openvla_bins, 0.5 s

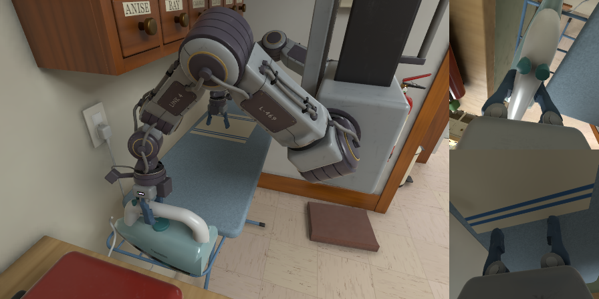R -29 -110 1058, 0 84 54, 93 19 -30, 72. L -164 151 576, -1 93 36, 31 -34 89, 20. Base. Camera 1412, 0 -84 -54

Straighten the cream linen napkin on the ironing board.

129 154 145 128 128 128 255 128 129 129 128 127 128 200 128 128 128
